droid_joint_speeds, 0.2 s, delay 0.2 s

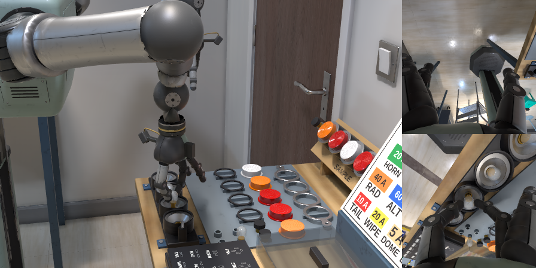R joints 107 40 -119 136 -68 -4 131, 361 -176 65, 0 0 -100, 63 78 0, 16, tips 0 -18 145, 23 96 135, 0 16 147, -23 91 138. L joints 137 55 -133 121 -75 20 -121, 447 318 194, 0 0 -100, 0 -100 0, 126, tips 0 76 145, 23 -100 131, 0 -74 147, -23 -100 131. Torso joints 756. Base. Camera 305 -1280 646, 10 92 -37, 99 -11 1

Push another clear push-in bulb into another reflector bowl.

[-0.07, -0.01, -0.03, -0.04, 0.03, -0.08, -0.04, 0.99, 0.000, 0.000, 0.000, 0.000, 0.000, 0.000, 0.000, 0.000, 0.000, 0.000, 0.000, 0.000, 0.00, 0.00, 0.00, 0.00, 0.00, 0.00, 0.00, 0.00, 0.000, 0.000, 0.000, 0.000, 0.000, 0.000, 0.000, 0.000, 0.000, 0.000, 0.000, 0.000, 0.000, 0.000, 0.000, 0.00]
